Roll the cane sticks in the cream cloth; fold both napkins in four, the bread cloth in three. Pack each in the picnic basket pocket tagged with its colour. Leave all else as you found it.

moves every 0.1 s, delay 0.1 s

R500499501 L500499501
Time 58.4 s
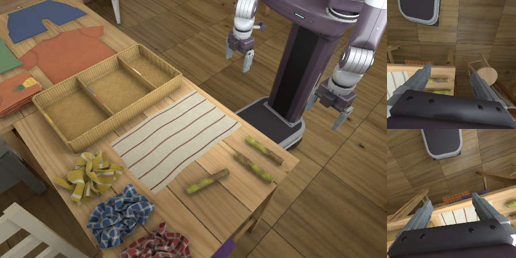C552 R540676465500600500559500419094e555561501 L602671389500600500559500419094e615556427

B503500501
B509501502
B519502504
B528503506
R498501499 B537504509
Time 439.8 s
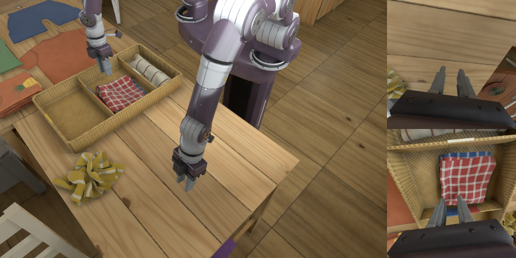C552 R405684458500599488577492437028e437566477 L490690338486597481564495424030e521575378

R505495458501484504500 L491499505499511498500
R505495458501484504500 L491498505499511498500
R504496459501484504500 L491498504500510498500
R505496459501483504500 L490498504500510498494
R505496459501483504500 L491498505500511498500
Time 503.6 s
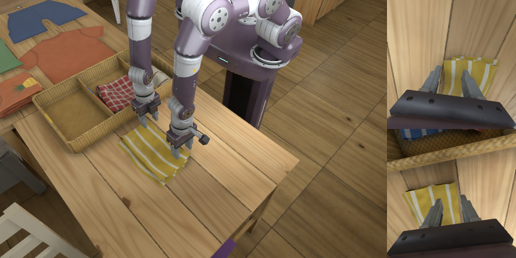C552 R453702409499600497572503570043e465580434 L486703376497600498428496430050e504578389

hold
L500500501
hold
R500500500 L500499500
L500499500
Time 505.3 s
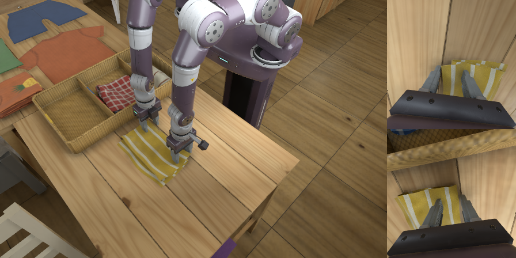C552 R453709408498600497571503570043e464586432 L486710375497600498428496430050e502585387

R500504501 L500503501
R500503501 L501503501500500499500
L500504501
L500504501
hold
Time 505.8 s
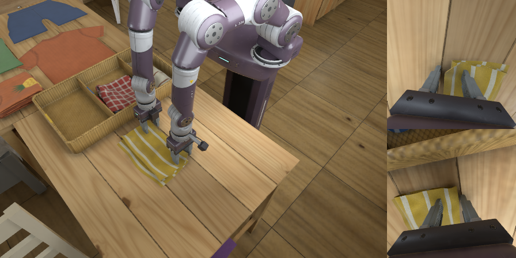C552 R453710408498600497571504570044e464588431 L486711375497600497428496430050e502586387

hold
hold
hold
R500502500
R500502500500500500494 L500504500501500500493
R499501500 L499504499500500500500
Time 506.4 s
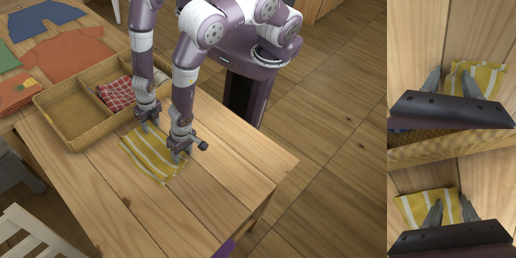C552 R453711408498600497571504570043e464588431 L486711375497600497428496430050e502586387

R499502500500500500494 L499504499500500500492
R499502499 L499504500
R499502499500500500496 L499504500501500500494
R498502498 L499504499
R498502499500500500494 L500504500500500500496
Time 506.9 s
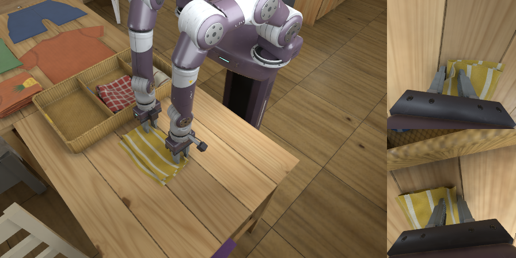C552 R453711408497600496571505570029e464588431 L484711374496600496428494430031e502586387

R498502499 L499504499
R499502499499500501495 L499504499500500500494
R498502498 L499504499
R499502499500500500495 L499504499501500500494
R498502499500500500500 L499504499500500500500
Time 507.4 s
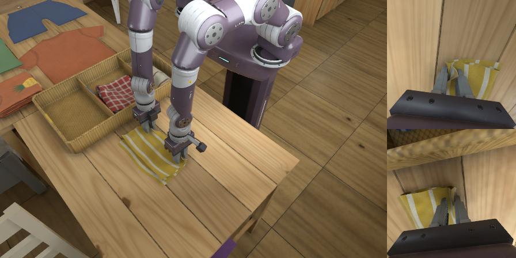C552 R452710407496600495571506570019e464588431 L484711373495600495429493430022e502587387

R498502499500500500495 L498504498500500500492
R498502498499500501500
R498502498499500501497 L499504499500500500495
L498505498
R498502499 L498505498500500501494
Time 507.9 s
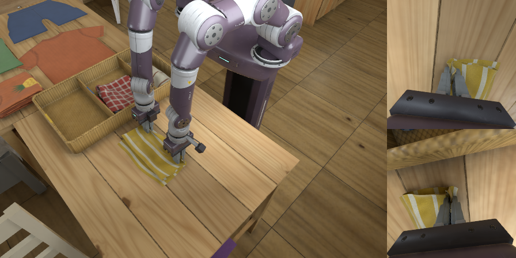C552 R451710406495600495571507570008e464588431 L483711372495600495429493430012e502587387

R497502498 L499505498500500501494
R497502498499500500500 L499505498500500500495
L499505499500500500495
R499502499 L499505499500500500495
R499502499500500501500
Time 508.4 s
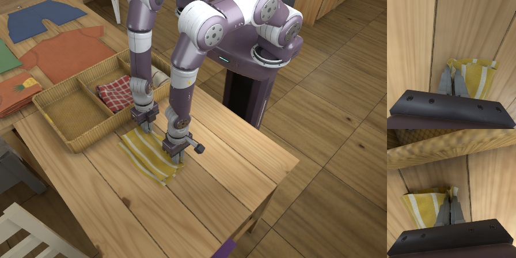C552 R450710405495600494571508570007e464588431 L482711371494600494429491430010e502587387

hold
hold
hold
R499501500 L500503500
R499499500 L500502500
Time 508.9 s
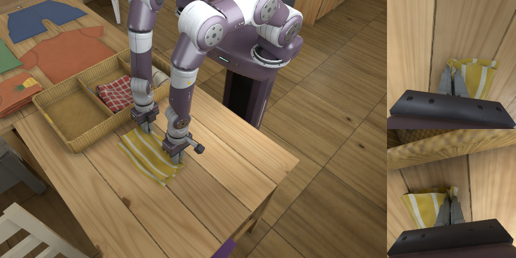C552 R450710405494600494571509570007e464589431 L481711371494600494429491430009e502587387

R499496500 L501498500500500500500
R500492500499500500495 L501494500
R500488501 L501490500
R500487501499500501500 L500487500499500501500
R500486500 L499486500
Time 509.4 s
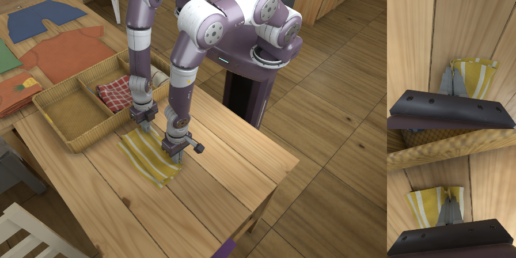C552 R449708404494600493571509570002e464586432 L481708371494600494429491430006e502585387

R499486500 L499486500499500501500
R498485499499500501500 L498485499499500501500
R497484497499500502500 L496484497498500501500
R496482496498500502500 L495482496498500502500
R495481496498500502500 L495482496498500502500
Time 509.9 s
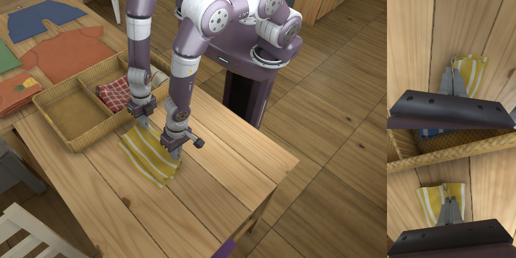C552 R448700403492599492571512570002e465579435 L480701370492599491429488431006e505578389

R495482496498500502500 L495483496498500502500
R495486496498500502500 L496486497498500502500
R496490497 L497489498
R498493499499501501500 L498492499499500501500
hold
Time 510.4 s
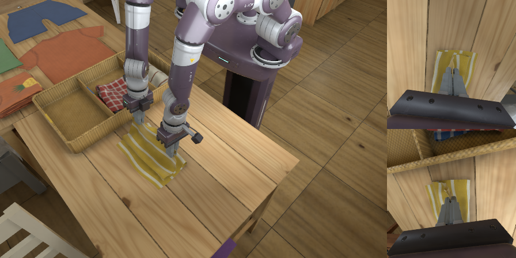C552 R446692401489599488570516569002e466573437 L478693367488599488429483431006e507572391

R500498500500500501500
hold
hold
R501500501
hold
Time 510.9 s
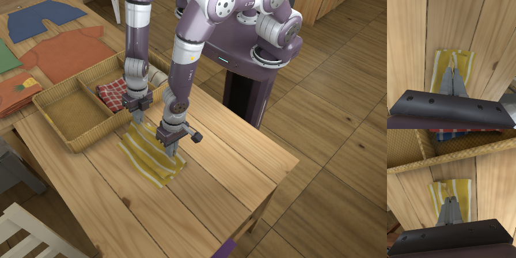C552 R445691401488599488571517569002e467573438 L477692367488598488430483431006e507571391

hold
hold
hold
hold
hold
